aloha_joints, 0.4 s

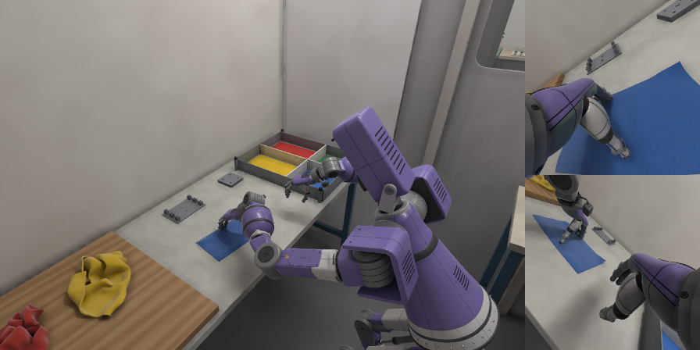R joints 85 59 -48 122 50 -66 37, 552 -181 901, 19 6 -98, 93 32 20, 59, tips 15 10 125, 21 84 125, 4 84 125, -13 84 121. L joints 100 16 -64 69 31 -77 57, 699 76 819, 2 0 -100, -98 -18 -2, 96, tips 15 10 123, 21 -103 125, 4 -105 126, -13 -104 122. Torso joints 328. Base. Camera -65 855 1760, 52 -67 -52, -80 -60 -2
[1.741, 0.287, -1.108, 1.203, 0.535, -1.343, 0.990, 1.00, 0.015, 0.010, 0.123, 0.021, -0.103, 0.125, 0.004, -0.105, 0.126, -0.013, -0.104, 0.122, 1.482, 1.029, -0.838, 2.123, 0.869, -1.153, 0.644, 0.62, 0.015, 0.010, 0.125, 0.021, 0.084, 0.125, 0.004, 0.084, 0.125, -0.013, 0.084, 0.121, 0.328, 0.000, 0.000, 0.000]

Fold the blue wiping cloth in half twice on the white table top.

[1.731, 0.284, -1.110, 1.192, 0.529, -1.328, 0.990, 1.00, 0.015, 0.011, 0.123, 0.021, -0.106, 0.124, 0.004, -0.106, 0.126, -0.013, -0.107, 0.121, 1.478, 1.039, -0.834, 2.133, 0.876, -1.156, 0.647, 0.61, 0.015, 0.010, 0.125, 0.021, 0.084, 0.125, 0.004, 0.084, 0.126, -0.013, 0.085, 0.121, 0.328, 0.000, 0.000, 0.000]
